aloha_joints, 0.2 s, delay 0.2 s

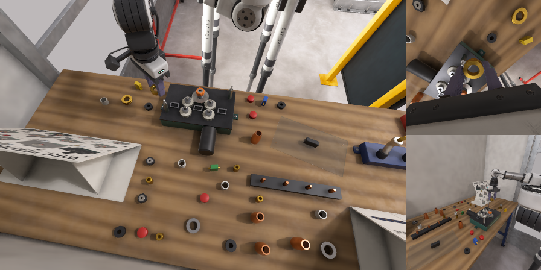R joints 102 103 -74 120 -72 96 58, 548 -255 152, 1 -1 -100, -60 -80 0, 38. Torso joints 592. Base. Camera 911 -53 609, -44 -7 -90, -16 99 0
[1.781, 1.799, -1.299, 2.093, -1.249, 1.677, 1.007, 0.35, 0.592, 0.000, 0.000, 0.000]

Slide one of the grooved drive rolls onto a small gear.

[1.766, 1.811, -1.228, 2.300, -1.163, 1.652, 1.086, 0.27, 0.592, 0.000, 0.000, 0.000]
